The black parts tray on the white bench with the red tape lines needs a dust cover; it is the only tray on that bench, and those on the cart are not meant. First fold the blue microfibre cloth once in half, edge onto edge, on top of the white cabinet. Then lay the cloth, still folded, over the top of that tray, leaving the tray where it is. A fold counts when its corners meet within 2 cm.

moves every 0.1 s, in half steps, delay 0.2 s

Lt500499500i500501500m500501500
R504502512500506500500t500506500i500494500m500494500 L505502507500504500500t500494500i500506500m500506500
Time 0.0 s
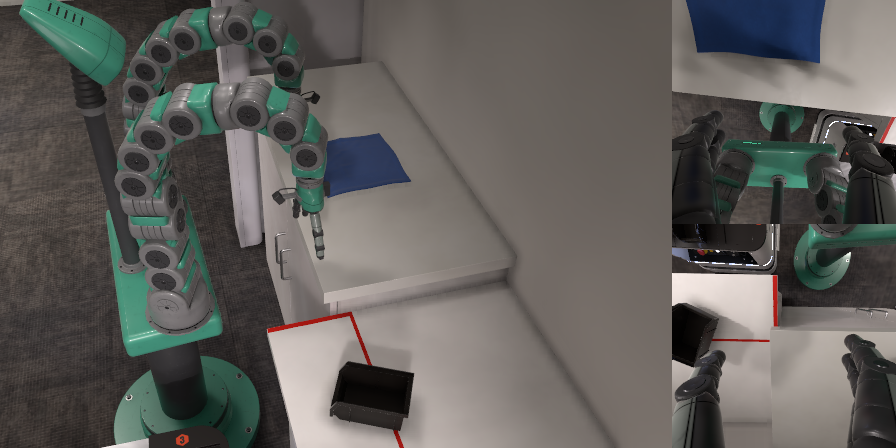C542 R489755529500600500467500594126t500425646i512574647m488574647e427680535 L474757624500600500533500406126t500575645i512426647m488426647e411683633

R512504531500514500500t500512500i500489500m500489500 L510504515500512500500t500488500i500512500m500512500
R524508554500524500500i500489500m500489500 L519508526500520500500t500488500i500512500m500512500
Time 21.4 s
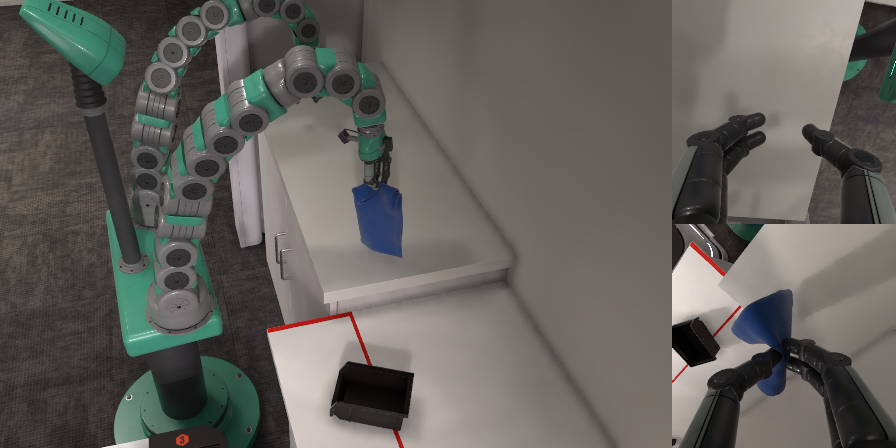C542 R530735545517599501547491588000t500490645i512506647m488508646e458682540 L482764693500600500405500468040t500529646i512472646m488472647e421692677

R532502396501536494500
R532502396501536492500i500475485
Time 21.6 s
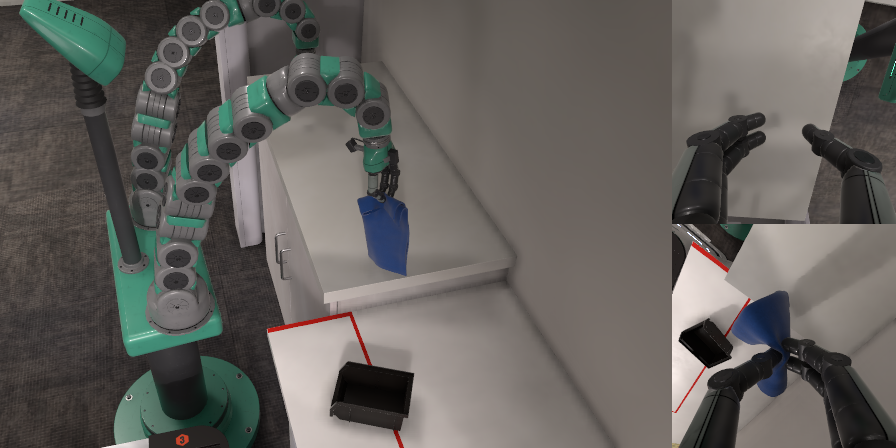C542 R533735533518598499559490580000t500490645i512505647m488508646e460683536 L482764693500600500405500468040t500529646i512472646m488472647e421692677

R532502396500538490500
R531502395500538490500
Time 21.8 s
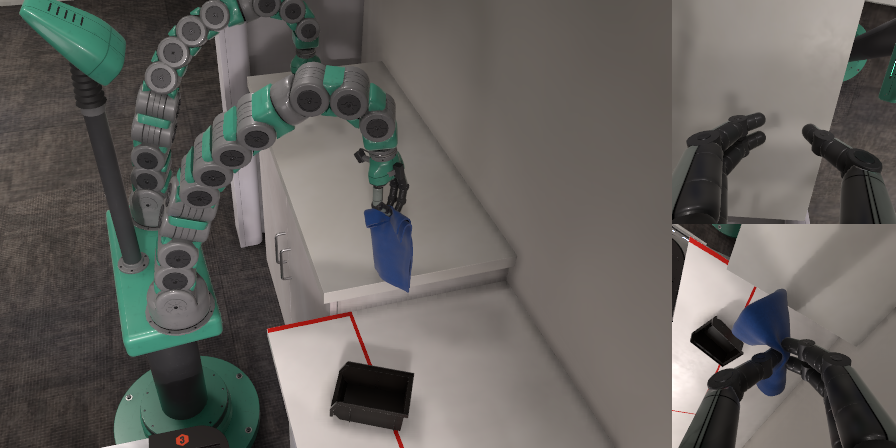C542 R536735521520598498569488571000t500490645i512505647m488508646e463685531 L482764693500600500405500468040t500529646i512472646m488472647e421692677

R529504396500538490500
R532508396502538489500
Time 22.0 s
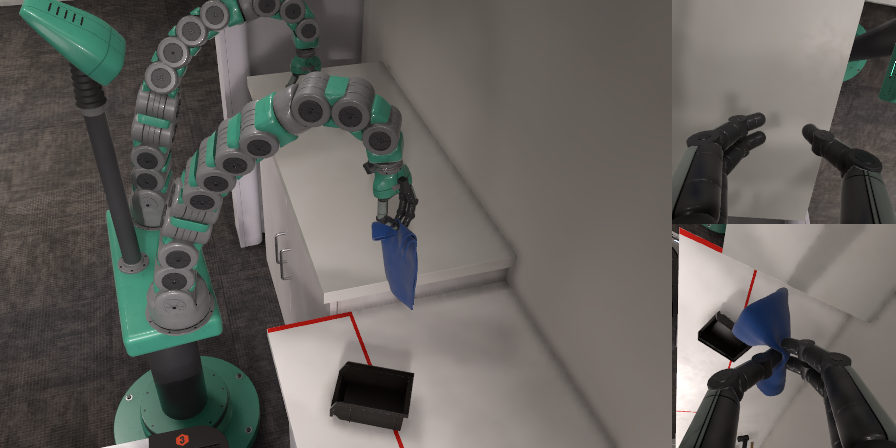C542 R539736510523597495578485560000t500490645i512505646m488508646e466687526 L482764693500600500405500468040t500529646i512472646m488472647e421692677

R532514396502536489500
R530518398500536490500
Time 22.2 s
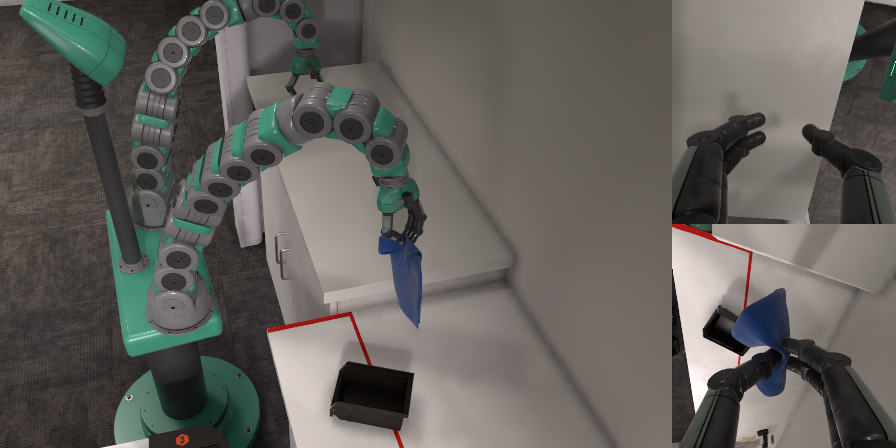C542 R543736498525596493585481549000t500490645i512505646m488508646e469689521 L482764693500600500405500468040t500529646i512472646m488472647e421692677

R530520398502536489500
R532528401502536489500
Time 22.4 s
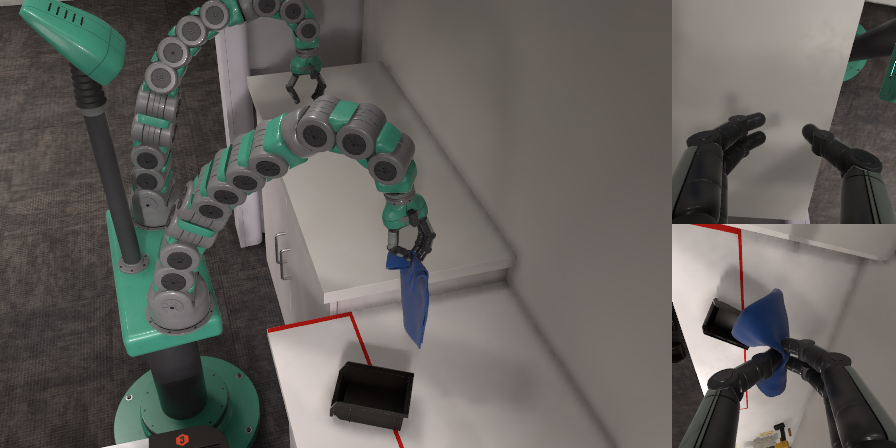C542 R546738486527596490590478537000t500490645i512505646m488508646e472692516 L482764693500600500405500468040t500529646i512472646m488472647e421692677

R530530400501536487500
R529530403501534487500e527534456
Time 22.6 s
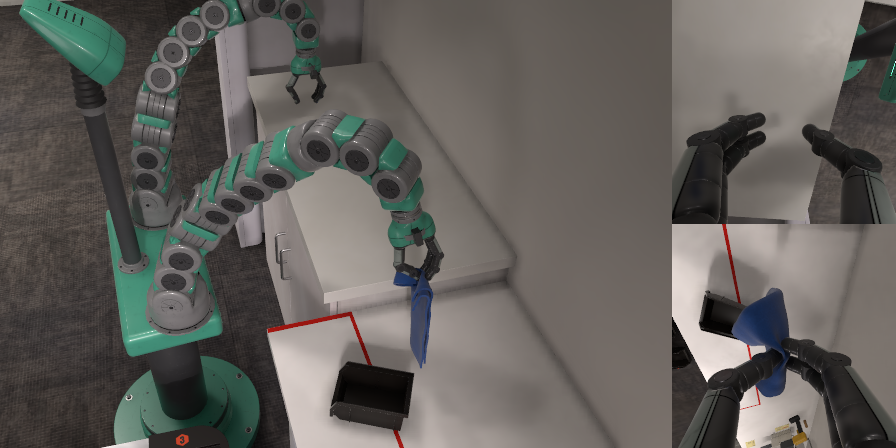C542 R549741475529595488594474524000t500490645i512505646m488508646e477697511 L482764693500600500405500468040t500529646i512472646m488472647e421692677

R529528413500532490500e527532456
R522522431500524493500e520524463
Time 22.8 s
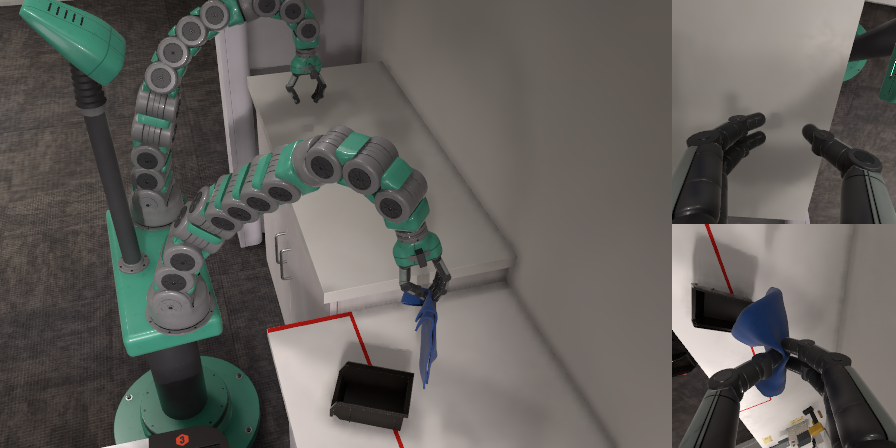C542 R551743467531594486595471514000t500490645i512505646m488508646e478699509 L482764693500600500405500468040t500529646i512472646m488472647e421692677

R516516454500516493500e513516474
R508506477499510496500e501504487
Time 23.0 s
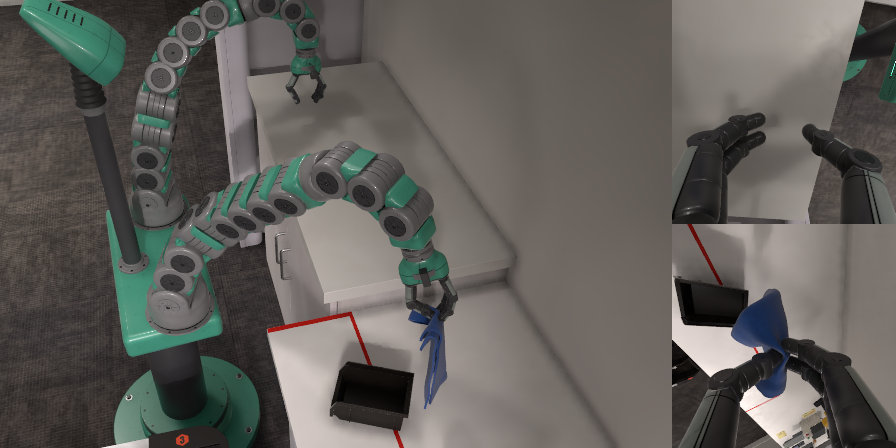C542 R554747456532593482595468502000t500490645i512505646m488508646e484704502 L482764693500600500405500468040t500529646i512472646m488472647e421692677

R503502493
L500500500
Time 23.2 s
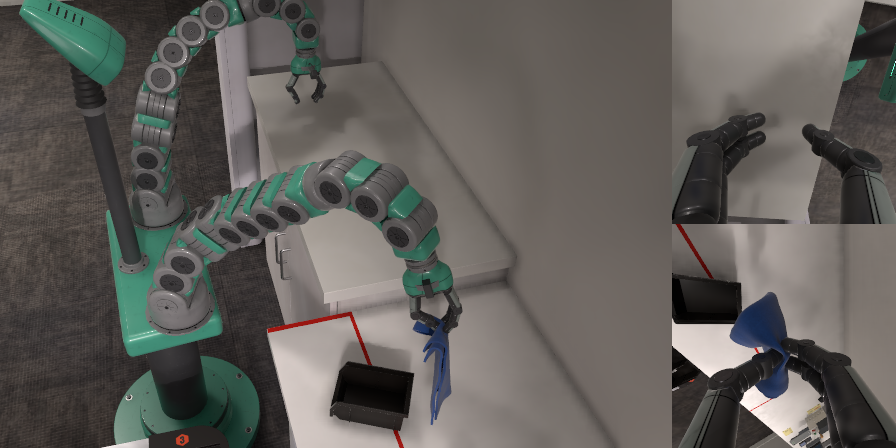C542 R555747453533593481594466498000t500490645i512505646m488508646e485706500 L482764693500600500405500468040t500529646i512472646m488472647e421692677

hold
hold
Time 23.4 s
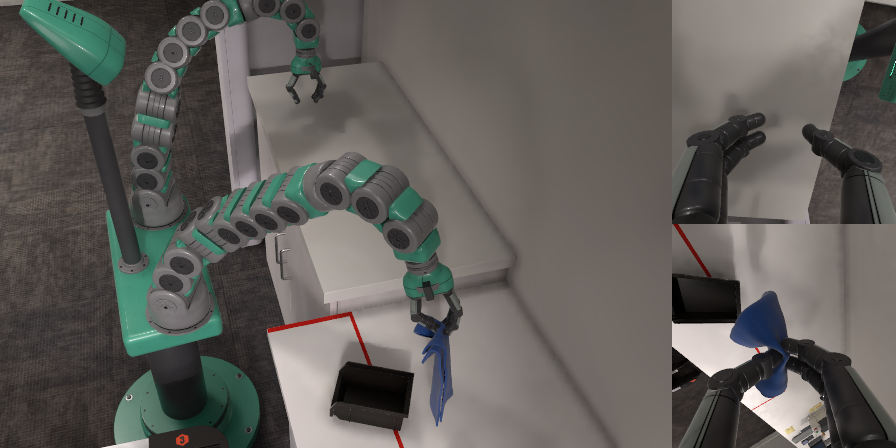C542 R555748453533592481594466498000t500490645i512505646m488508646e484705500 L482764693500600500405500468040t500529646i512472646m488472647e421692677

hold
hold
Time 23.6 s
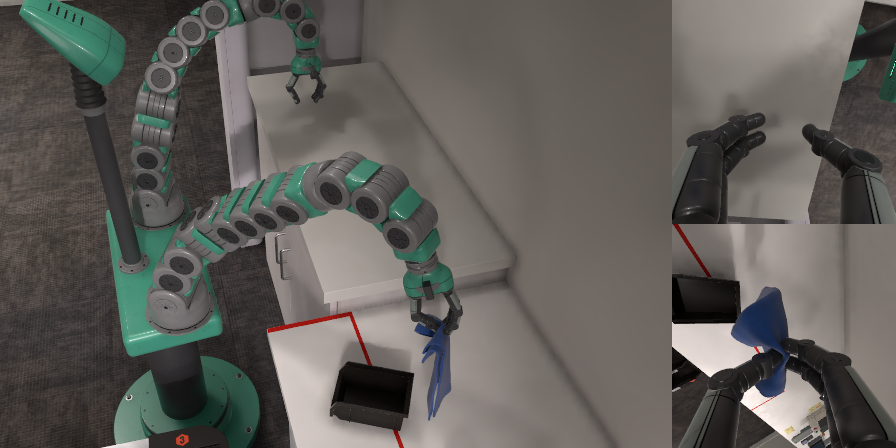C542 R555748453533592481594466498000t500490645i512505646m488508646e484705500 L482764693500600500405500468040t500529646i512472646m488472647e421692677

R503498500
hold
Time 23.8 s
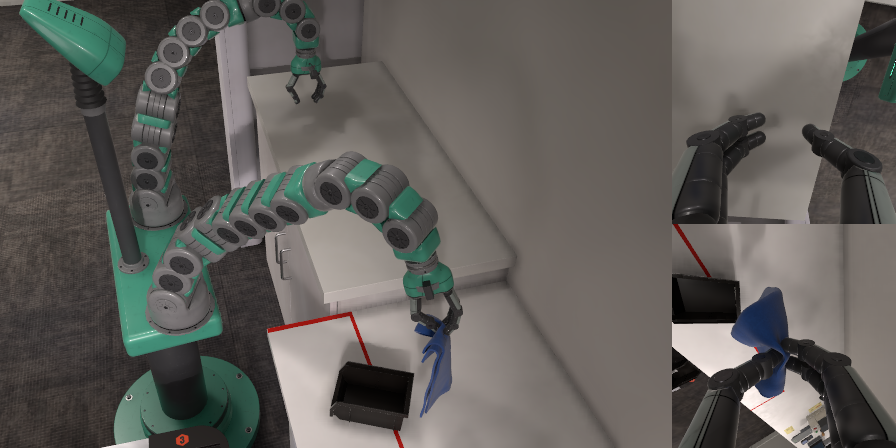C542 R555747453533592481594466499000t500490645i512505646m488508646e484705500 L482764693500600500405500468040t500529646i512472646m488472647e421692677

R500498500
hold
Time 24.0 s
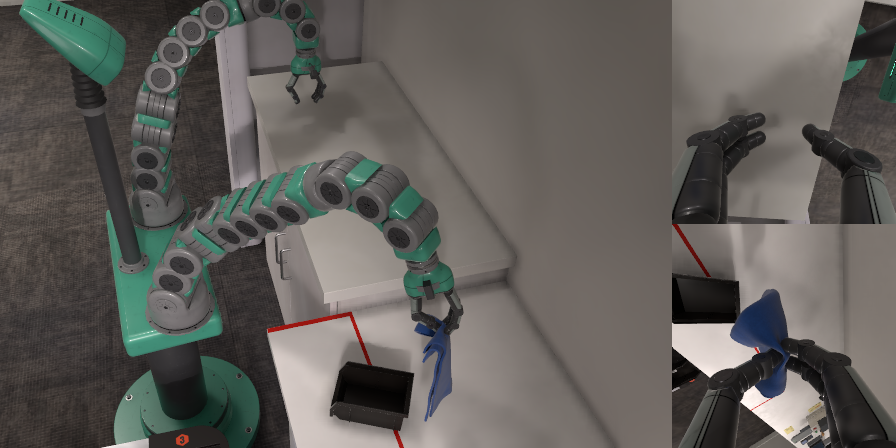C542 R556747453533592481594466499000t500490645i512505646m488508646e485705500 L482764693500600500405500468040t500529646i512472646m488472647e421692677

hold
hold
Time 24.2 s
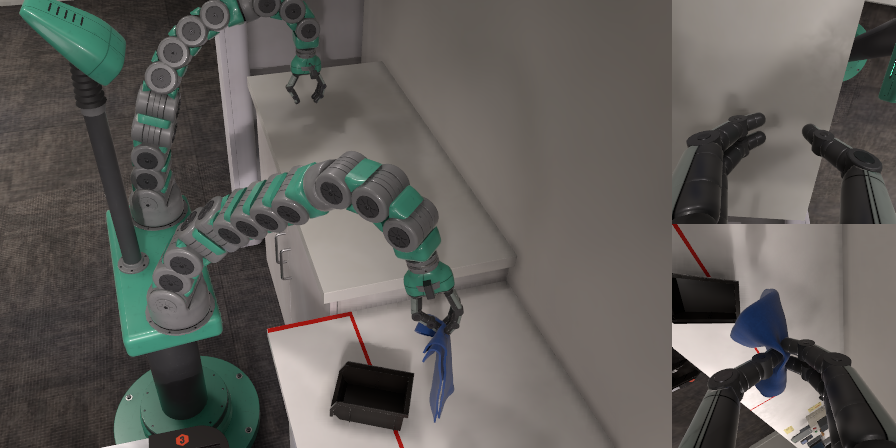C542 R556747453533592481594466499000t500490645i512505646m488508646e484705500 L482764693500600500405500468040t500529646i512472646m488472647e421692677

hold
hold
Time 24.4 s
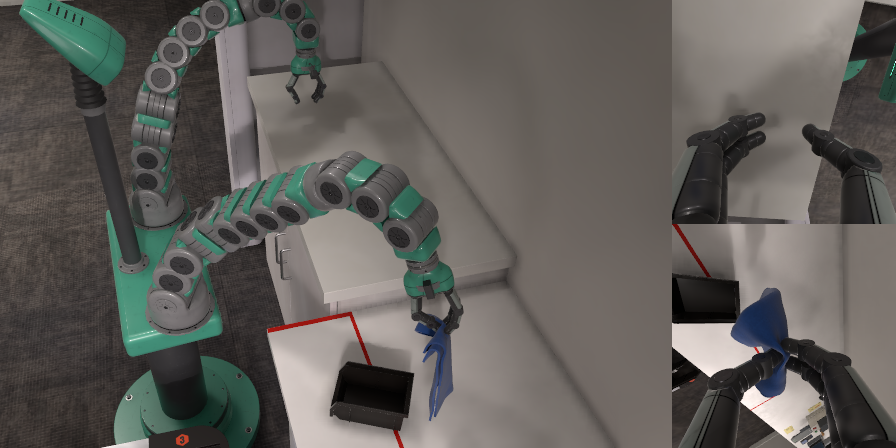C542 R556747453533592481594466499000t500490645i512505646m488508646e484705500 L482764693500600500405500468040t500529646i512472646m488472647e421692677

hold
hold
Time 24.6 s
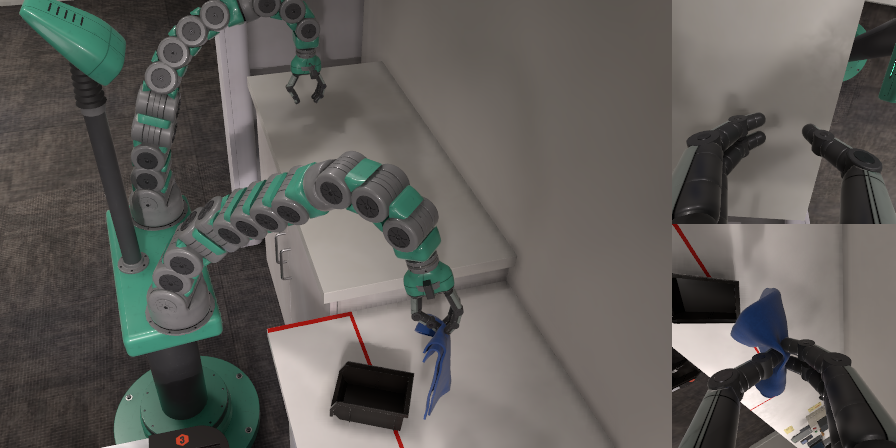C542 R556747453533592481594466499000t500490645i512505646m488508646e484705500 L482764693500600500405500468040t500529646i512472646m488472647e421692677

hold
hold
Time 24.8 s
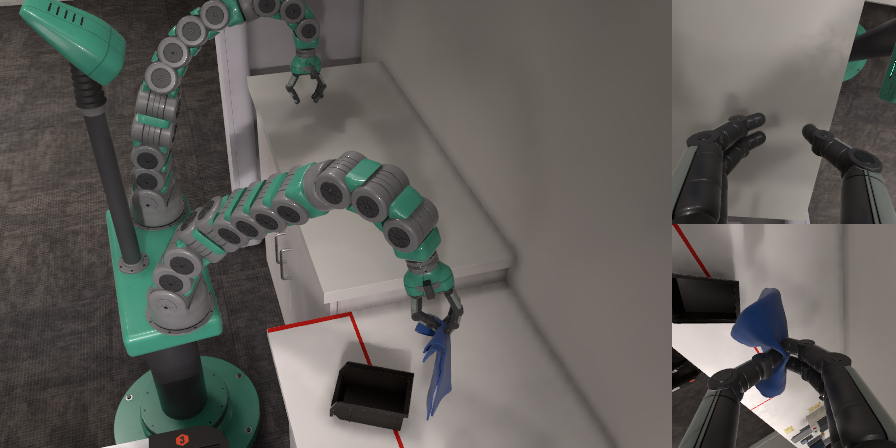C542 R556747453533592481594466499000t500490645i512505646m488508646e485705500 L482764693500600500405500468040t500529646i512472646m488472647e421692677

hold
hold
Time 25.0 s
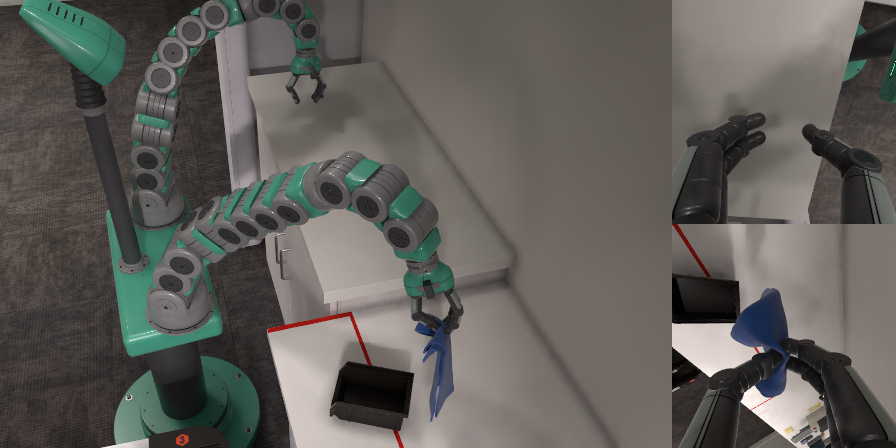C542 R556747453533592481594466499000t500490645i512505646m488508646e484705500 L482764693500600500405500468040t500529646i512472646m488472647e421692677

hold
hold
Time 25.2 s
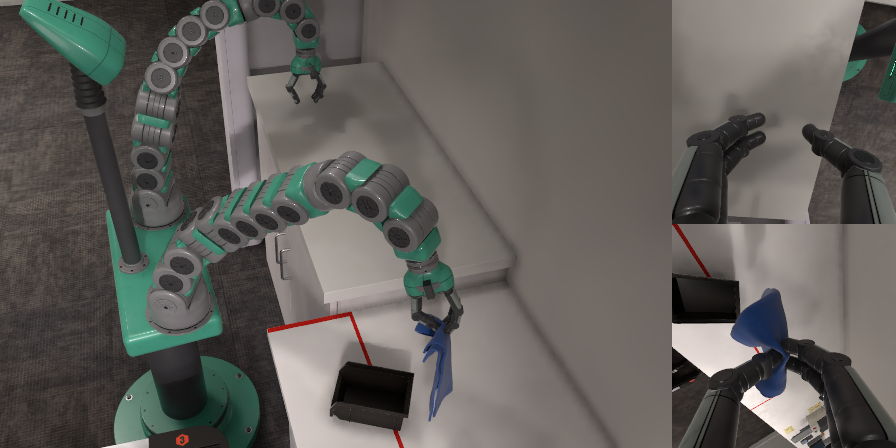C542 R556747453533592481594466499000t500490645i512505646m488508646e485705500 L482764693500600500405500468040t500529646i512472646m488472647e421692677

hold
hold
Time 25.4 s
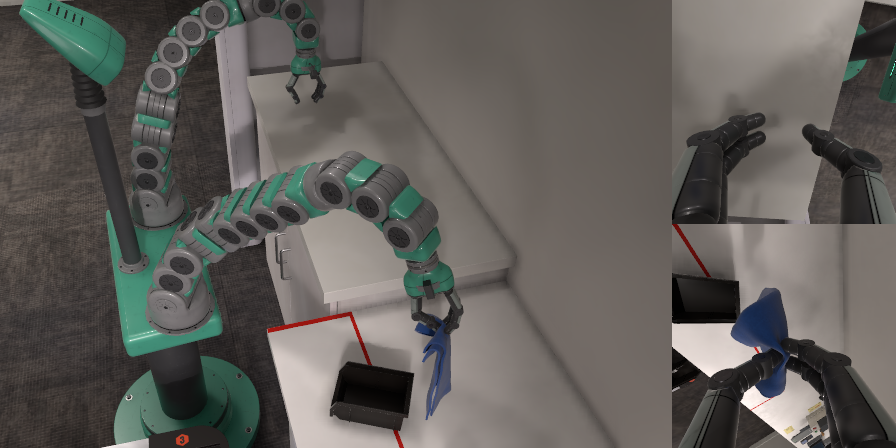C542 R556747453533592481594466499000t500490645i512505646m488508646e484705500 L482764693500600500405500468040t500529646i512472646m488472647e421692677

hold
hold
